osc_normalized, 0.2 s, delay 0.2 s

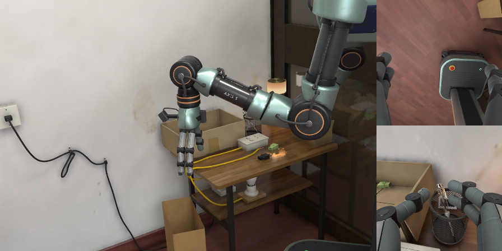R 396 -559 136, 81 -56 -18, -56 -83 4, 25, tips 0 -22 145, 12 20 146, -12 20 147. L 432 237 281, 0 0 -100, 0 -100 0, 126, tips 0 75 145, 12 -74 147, -12 -74 147. Camera 101 1259 781, 29 -89 -36, -96 -28 -8

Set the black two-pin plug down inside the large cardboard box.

[0.004, 0.047, 0.002, 0.171, -0.149, -0.237, 0.58, 0.000, -0.012, 0.000, 0.000, 0.021, 0.000, 0.000, 0.016, 0.000, 0.000, 0.000, 0.000, 0.000, 0.000, 0.000, -1.00, 0.000, 0.000, 0.000, 0.000, 0.000, 0.000, 0.000, 0.000, 0.000]
